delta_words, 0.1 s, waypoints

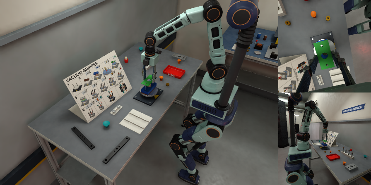R 64 857 1134, 0 100 0, 84 0 -54, 55. Base. Camera 1857, 0 65 76, 100 0 0

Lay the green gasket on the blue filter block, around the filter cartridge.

R left 1 down 2 tipaway 0 close 9 B500500500
